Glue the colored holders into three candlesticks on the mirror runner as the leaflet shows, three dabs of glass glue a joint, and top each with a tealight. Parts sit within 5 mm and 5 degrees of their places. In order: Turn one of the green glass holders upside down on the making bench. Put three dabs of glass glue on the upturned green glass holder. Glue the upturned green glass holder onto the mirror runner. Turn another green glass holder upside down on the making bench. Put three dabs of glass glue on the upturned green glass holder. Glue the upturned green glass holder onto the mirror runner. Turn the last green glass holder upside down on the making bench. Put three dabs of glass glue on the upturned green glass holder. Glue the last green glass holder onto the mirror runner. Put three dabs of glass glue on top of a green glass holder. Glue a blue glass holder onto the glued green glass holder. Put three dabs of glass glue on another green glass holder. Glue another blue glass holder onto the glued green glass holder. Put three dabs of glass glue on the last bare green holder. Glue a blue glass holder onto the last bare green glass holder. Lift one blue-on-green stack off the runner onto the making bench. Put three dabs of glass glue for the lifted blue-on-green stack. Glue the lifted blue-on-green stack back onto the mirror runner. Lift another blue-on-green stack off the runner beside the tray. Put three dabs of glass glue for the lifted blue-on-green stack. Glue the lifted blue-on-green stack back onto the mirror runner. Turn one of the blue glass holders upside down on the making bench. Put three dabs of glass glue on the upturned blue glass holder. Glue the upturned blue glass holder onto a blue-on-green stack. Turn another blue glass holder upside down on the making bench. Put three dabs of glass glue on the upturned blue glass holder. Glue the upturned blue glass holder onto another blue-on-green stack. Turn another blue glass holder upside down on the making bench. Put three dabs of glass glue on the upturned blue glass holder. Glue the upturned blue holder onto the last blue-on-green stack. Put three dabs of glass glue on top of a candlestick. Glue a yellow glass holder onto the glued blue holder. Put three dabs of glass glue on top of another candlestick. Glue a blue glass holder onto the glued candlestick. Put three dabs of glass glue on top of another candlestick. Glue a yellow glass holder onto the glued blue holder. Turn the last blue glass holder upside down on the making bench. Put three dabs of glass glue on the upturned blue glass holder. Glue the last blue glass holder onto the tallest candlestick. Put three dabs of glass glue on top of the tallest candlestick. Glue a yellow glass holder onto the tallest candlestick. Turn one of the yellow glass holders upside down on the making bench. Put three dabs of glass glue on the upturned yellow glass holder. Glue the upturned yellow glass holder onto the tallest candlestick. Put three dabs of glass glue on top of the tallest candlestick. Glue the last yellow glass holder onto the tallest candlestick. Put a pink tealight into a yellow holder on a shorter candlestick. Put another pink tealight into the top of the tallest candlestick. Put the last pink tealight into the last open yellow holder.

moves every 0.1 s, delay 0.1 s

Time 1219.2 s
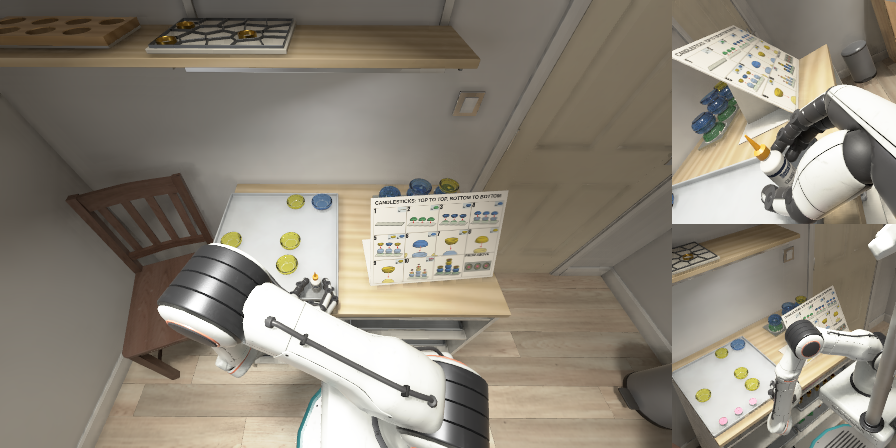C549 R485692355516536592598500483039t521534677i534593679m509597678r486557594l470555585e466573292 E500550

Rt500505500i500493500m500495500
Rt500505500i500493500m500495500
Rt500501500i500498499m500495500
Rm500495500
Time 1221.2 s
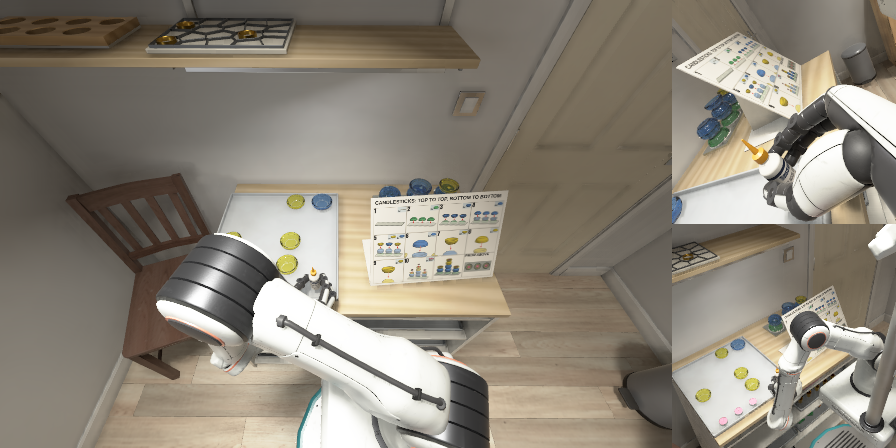C549 R485682355516536592598501482028t521538677i534585679m509588678r486558585l470558576e470566291 E500550

R505481505506504506500
R507487509508506508500
R508492511510507511500
R509494512511507512500
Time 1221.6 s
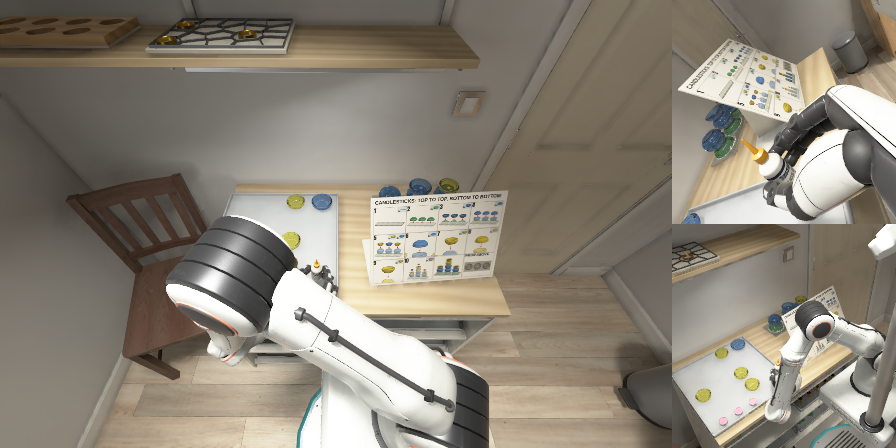C549 R487675357519530594596513477028t521538677i534585679m509588678r486558585l470558576e476560291 E500550

R510494512511507512500
R511495512511507512500
R511495511511507512500
R510496511510507512500
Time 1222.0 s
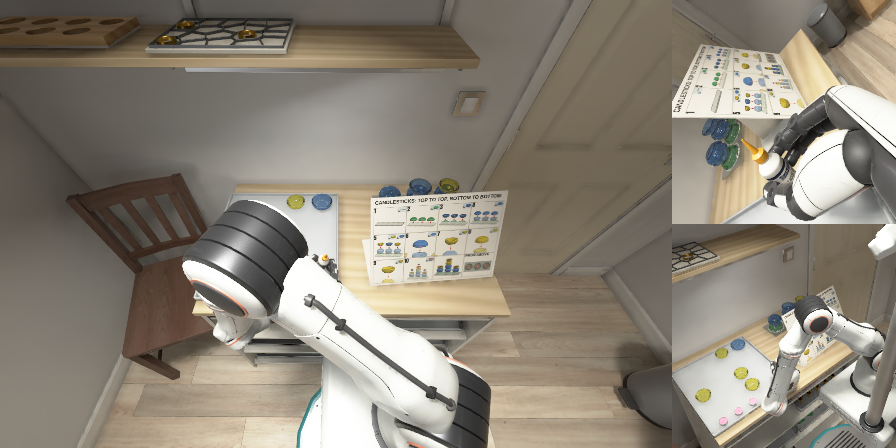C549 R492672363525517595589534471028t521538677i534585679m509588678r486558585l470558576e478558295 E500550

R511496511510507512500
R511496511511508512500
R511496511510508512500
R510496511510508511500
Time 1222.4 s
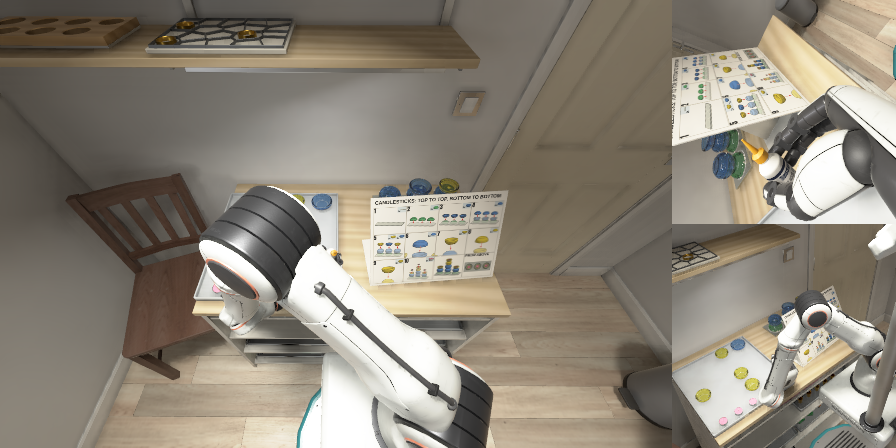C549 R497670368534507594577555468028t521538677i534585679m509588678r486558585l470558576e482557299 E500550

R510497511510508511500
R510498511510508512500
R510497512510508511500
R509496512510509511500
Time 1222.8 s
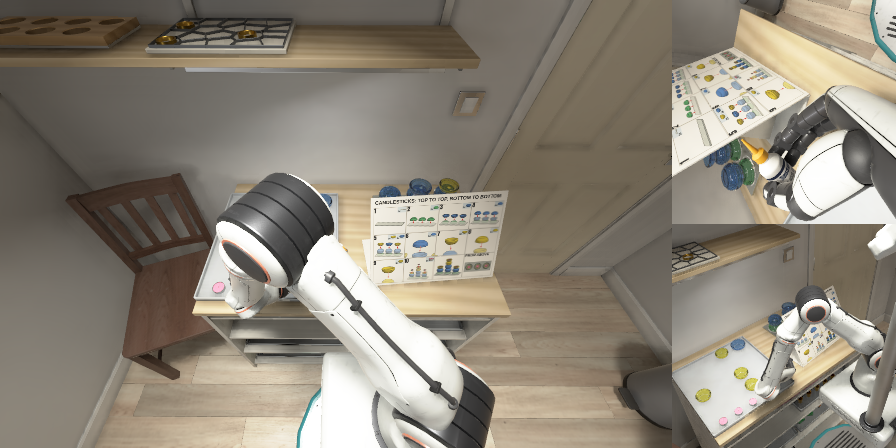C549 R501669373545499589562572469028t521538677i534585679m509589678r486558585l470558576e485556303 E500550

R508496512510509511500
R508496513510509511500
R508496515510509511500
R506496517510509511500
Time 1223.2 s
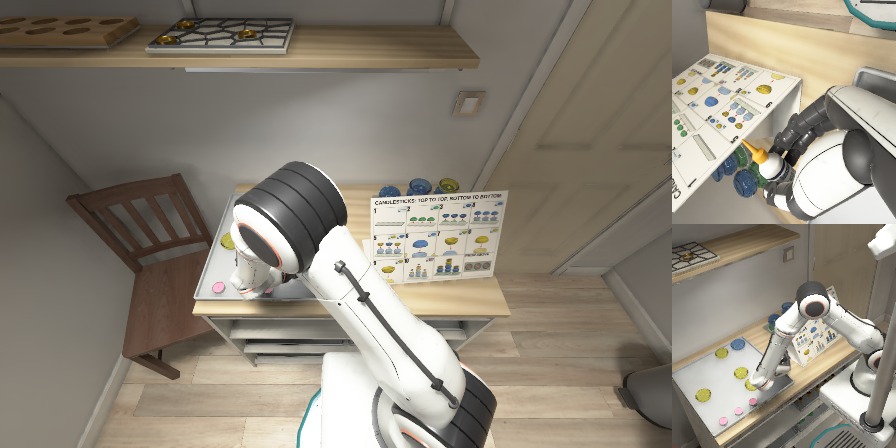C549 R505667379558494581545585474028t521538677i534585679m509589678r486558585l470558576e489555307 E500550

R504496519510510510500
R504495521510510510500
R503495524509510510500
R503494528509510511500
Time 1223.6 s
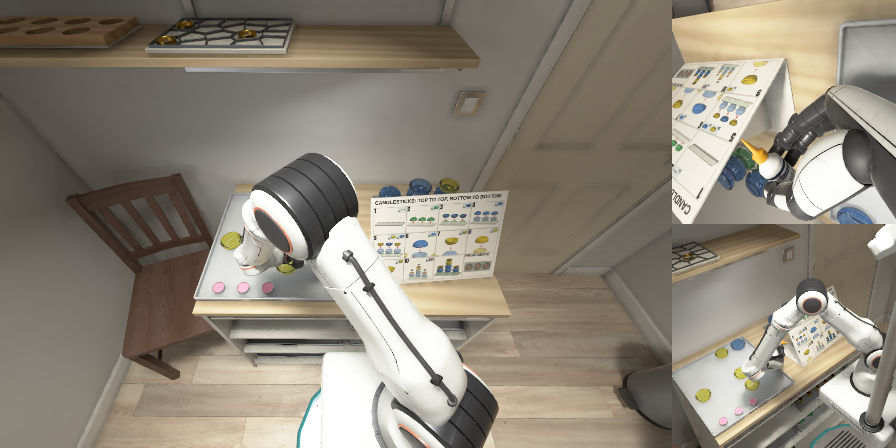C549 R508665387571492570528594483028t521538677i534585679m509589678r486558585l470558576e492555311 E500550

R502493532510509511500
R503492536510509510500
R505491539510509510500
R508490542511509510500
